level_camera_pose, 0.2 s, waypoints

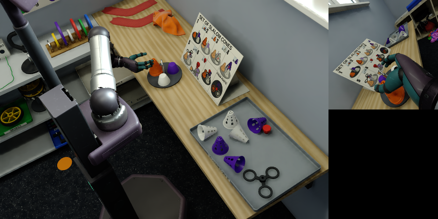R -293 1292 1462, 87 17 47, 47 0 -88, 67, tips 15 5 124, 24 88 126, 6 88 126, -10 40 66, -21 39 60. Base. Camera 1434, -12 76 64, 99 16 0
R427823616587517547547500412067t500500500i500500500m500500500r500500500l500500500 B500500500

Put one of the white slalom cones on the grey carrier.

R430820609580529553556500417067
